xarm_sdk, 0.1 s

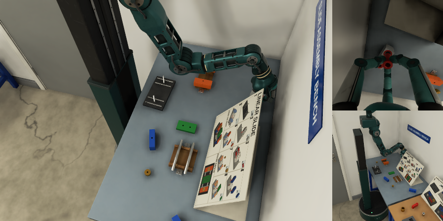R 526 97 96, 0 0 -100, -99 11 0, 12, tips 0 -14 151, 12 7 151, -13 8 152. Base. Camera 490 -681 1128, -25 48 -84, 92 38 -6
arm.set_servo_cartesian([525.6, 97.2, 96.5, -179.9, 0.2, -96.5])
arm.set_gripper_position(68)
arm.move_thumb(0.0, -13.8, 151.2)
arm.move_index(11.9, 6.9, 151.3)
arm.move_middle(-13.2, 7.6, 152.2)
base.move(0.0, 0.0, 0.0)

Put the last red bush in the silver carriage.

arm.set_servo_cartesian([524.7, 97.5, 91.4, -179.9, 0.2, -96.5])
arm.set_gripper_position(0)
arm.move_thumb(-1.0, 1.2, 143.3)
arm.move_index(-7.1, -2.1, 139.3)
arm.move_middle(9.8, -6.4, 136.2)
base.move(-0.1, 0.0, 0.0)
